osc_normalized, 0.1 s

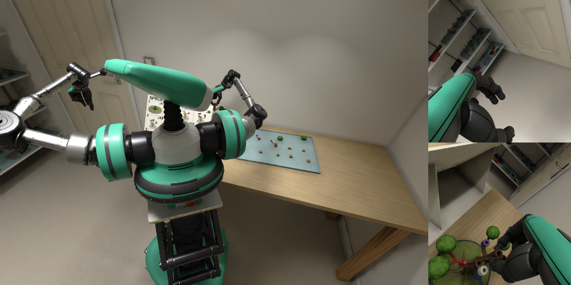R 592 -318 194, 0 2 -100, 43 90 1, 2, tips 16 35 124, 16 60 125, 7 45 63, -10 43 56, -22 41 51. L 476 369 330, 0 1 -100, -85 -53 0, 45, tips 15 -16 124, 24 -76 125, 6 -77 125, -10 -40 66, -21 -39 59. Base. Camera -538 44 835, 74 -24 -63, -28 -96 3

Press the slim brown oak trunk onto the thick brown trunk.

[0.000, 0.001, -0.027, 0.003, 0.002, -0.004, 1.00, 0.000, 0.000, 0.000, 0.000, 0.000, 0.000, 0.000, 0.000, 0.000, 0.000, 0.000, 0.000, 0.000, 0.000, 0.000, 0.000, 0.000, 0.000, 0.000, 0.000, 0.000, 0.05, 0.000, 0.000, 0.000, 0.000, 0.000, 0.000, 0.000, 0.000, 0.000, 0.000, 0.000, 0.000, 0.000, 0.000, 0.000, 0.000, 0.000, 0.000]
